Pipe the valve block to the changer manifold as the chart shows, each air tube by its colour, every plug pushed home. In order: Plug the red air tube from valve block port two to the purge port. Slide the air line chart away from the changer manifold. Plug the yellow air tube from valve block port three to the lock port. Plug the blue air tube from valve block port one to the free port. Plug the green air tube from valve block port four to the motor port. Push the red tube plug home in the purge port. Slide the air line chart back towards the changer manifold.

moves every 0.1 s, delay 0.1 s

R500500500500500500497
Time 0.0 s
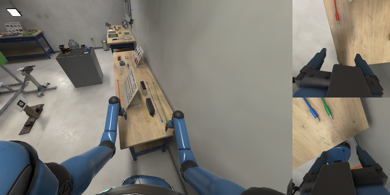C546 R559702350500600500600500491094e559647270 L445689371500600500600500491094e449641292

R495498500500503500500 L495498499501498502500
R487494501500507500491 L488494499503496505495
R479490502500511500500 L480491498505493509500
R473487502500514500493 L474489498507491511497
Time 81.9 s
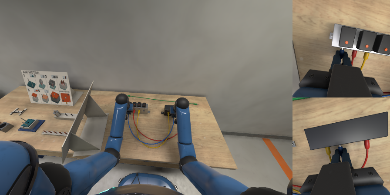C546 R557664363502597525600500492013e558644278 L467664371503597525600499492013e456644287

R501500513 L501500514
R501500513 L501500514
R501500512 L501500514
hold
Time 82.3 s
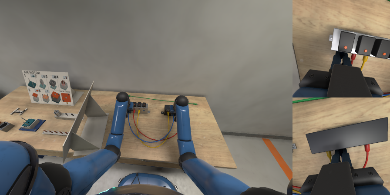C546 R557664366502597524600500492013e558643281 L468664373502597523600499492013e457643290

hold
L501500510503500500500
hold
hold
R500500505 L500500506
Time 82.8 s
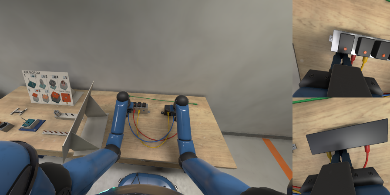C546 R558664366502597524600500492013e558643282 L468664373502597523600500492013e457643290

R500500501 L500500501
R500500498 L500500499
R500500497 L500500498
L500500498
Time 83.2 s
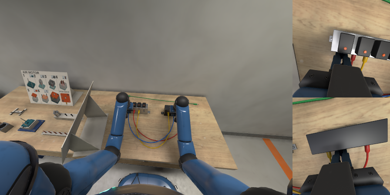C546 R557664364502597526600500492013e558643277 L467664371502597525600500492013e456644286

hold
hold
R499500498499500500514 L500500498500500500514
hold
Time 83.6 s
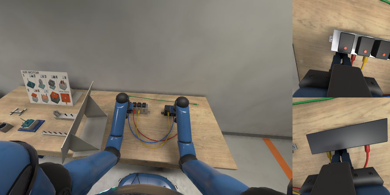C546 R557664364502597526600500492013e558643278 L467664371502597526600500492013e456644286

hold
hold
hold
hold
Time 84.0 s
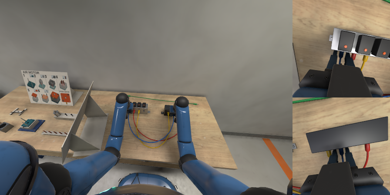C546 R557664364502597526600500492026e558643278 L468664371502597526600500492027e456644286

R500495500 L500495500
R500485500 L500485500
R500477498504500500500 L499477498503500500500
R500474494510500500500 L499474495509500500500
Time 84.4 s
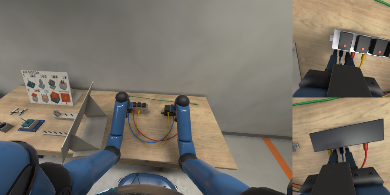C546 R557658364502596528600500492026e557643279 L467658371502596527600500492027e456643287

R500473491513500499500 L500473492514500499500
R499472491514500498500 L500472491515500498500
R499476493513500499500 L499475493512500499500
R500483496509500499500 L499483496509500499500
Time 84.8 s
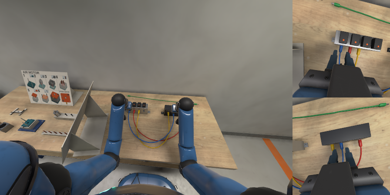C546 R557647361504588547600500492026e557646272 L467647368504589546600500492027e456646281

R500490498505500500500 L500491498506500499500
R500495500503500500500 L500496500
R500498500 L500498500
hold
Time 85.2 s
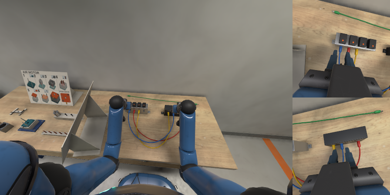C546 R557644360504586551600500492026e557647270 L467644367504586551600500492027e455647278

hold
hold
R506499504499504501500 L499499502500496499500
R513499508499509503500 L497499505500492496500
R519498511499513504500 L496498508500489494500
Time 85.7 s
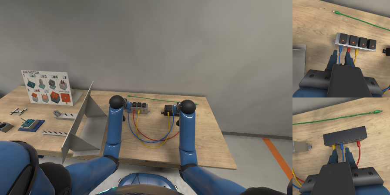C546 R559644361505586550599501488027e558646272 L467644368504586551600498496027e456646279

R523498513499515505500 L495498510500487493500
R524497514499517505500 L495497510500486493500
R524497514499517505500 L495498509499486493500
R524497514499517505500 L495497509499486493500
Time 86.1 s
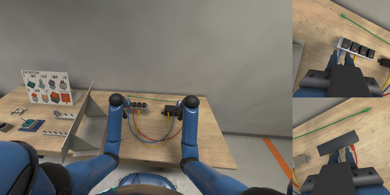C546 R568643367510588547593508465027e560643279 L465643372502586551598488516027e455645282

R524498514498517505500 L495497510500486493500
R523498514498516505500 L495498510500486493500
R523497514499516505500 L495498510500486493500
R523497514499517505500 L495497512499486493500
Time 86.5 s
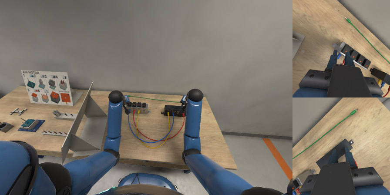C546 R579642373514590541580514442027e564638287 L462642376501586551590477537027e455644286

R523497514499517505500 L495497514499486493500
R523497514499517504500 L495497517498486493500
R524497513498517504500 L496498519497486493500
R523498513498516505500 L496497523497486493500
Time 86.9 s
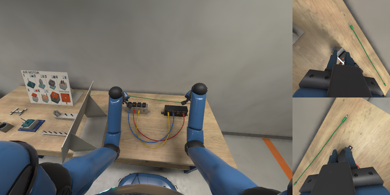C546 R589641380518592535561518423027e568632296 L460641383499587549577470556027e455640294

R523498514499516505500 L497497526496486493500
R523497514499517505500 L497497529495486493500
R523497514499517505500 L497497531494486493500
R522497514499516505500 L497497531494486493500
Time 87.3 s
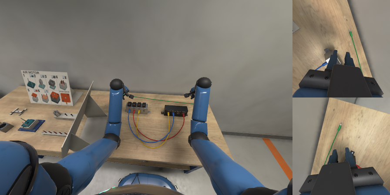C546 R600640386518594528538519410027e574624303 L459640395499591542560467573027e455631307

R522497514499516505500 L497497531495486493500
R522497514499517505500 L497497531495486493500
R523497513499517505500 L498497531494486493500
R523497513499516505500 L498496532494486493500
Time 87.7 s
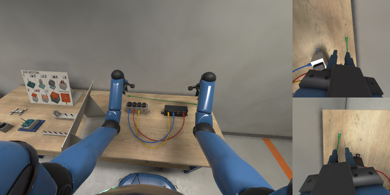C546 R609639392517596521512519403027e580614311 L457639409501594533539469587027e454618320

R522497513499516505500 L498496531495486494500
R518497512499514504500 L498497526496488495500
R513497508500510503500 L499498520497491496500
R508498504500506501500 L499498511499496497500
